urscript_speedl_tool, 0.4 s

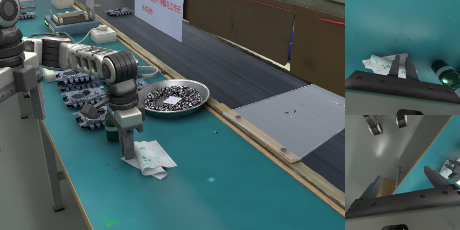R -278 350 666, 0 100 0, 34 0 94, 110. L -119 524 862, 0 100 0, -41 0 91, 16. Camera 1297, -1 45 89, 100 3 0

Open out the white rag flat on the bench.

speedl(in_tool([0.000, 0.000, 0.000, 0.00, 0.00, 0.00]), a=5) # right
rq_move(0) # right
speedl(in_tool([-0.084, -0.010, -0.115, -0.02, -0.23, -0.13]), a=5) # left
rq_move(50) # left
